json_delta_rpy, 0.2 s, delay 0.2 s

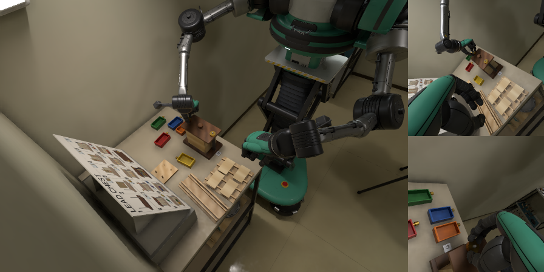R 440 -279 939, 1 -1 -100, -76 -65 -1, 15, tips 14 31 123, 25 59 125, 8 64 125, -10 43 56, -22 42 51. L 527 135 1109, 9 -1 -100, 21 98 0, 13, tips 15 -33 124, 24 -61 125, 7 -61 125, -10 -40 66, -21 -39 60. Base. Camera 862 297 1672, -41 -48 -78, -67 74 -9

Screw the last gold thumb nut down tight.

{"right": {"position": {"x": -0.2, "y": -1.0, "z": -0.1}, "rotation": {"roll": -0.2, "pitch": 0.0, "yaw": -5.4}, "grip": 0.01, "thumb": {"thumb_x": -9.5, "thumb_y": -1.4, "thumb_z": 2.5}, "index": {"index_x": 0.2, "index_y": -1.3, "index_z": 0.5}, "middle": {"middle_x": -0.2, "middle_y": -0.6, "middle_z": 1.6}}, "base": {"forward": -0.3, "left": -0.2, "turn_left": 0.0}}
